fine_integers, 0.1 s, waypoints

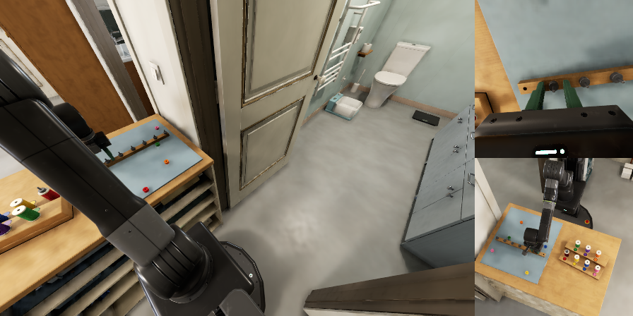R 624 17 39, 0 0 -100, -5 -100 0, 34. Base. Head -45 48. Camera -112 -55 576, 47 -47 -74, -71 -71 0
62424,1735,3906,31359,-776,-25,3368,0,0,0,-7869,8392

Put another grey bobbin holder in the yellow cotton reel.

62453,1735,3987,31422,-780,40,0,3,-41,0,-7815,8368
